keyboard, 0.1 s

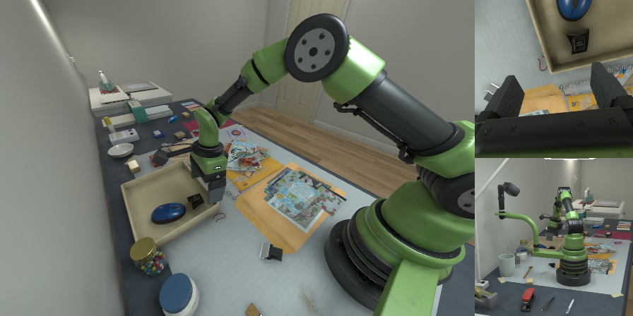R -82 303 290, -15 98 -9, -55 0 84, 94. Camera 421, 0 60 80, 100 0 0

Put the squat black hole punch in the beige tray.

-
